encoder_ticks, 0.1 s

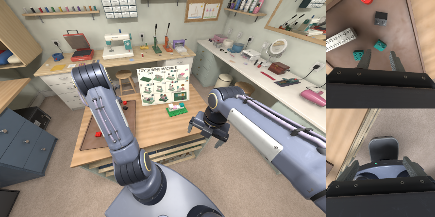R joints -78 24 -36 99 -1 75 43, 307 29 263, 0 0 -100, 0 -100 0, 110. L joints 46 24 -19 85 -2 55 -50, 278 622 85, 0 -1 -100, 20 -98 1, 45. Torso joints 530. Base. Camera 36 47 691, 54 37 -75, 57 -82 0
1156,2322,1640,3177,2041,2901,2543,110,2568,2316,1831,3014,2025,2676,1480,45,530,0,0,2048

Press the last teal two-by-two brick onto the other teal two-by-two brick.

1156,2322,1640,3177,2041,2901,2542,110,2639,2342,1821,2957,2066,2697,1451,45,530,0,0,2048
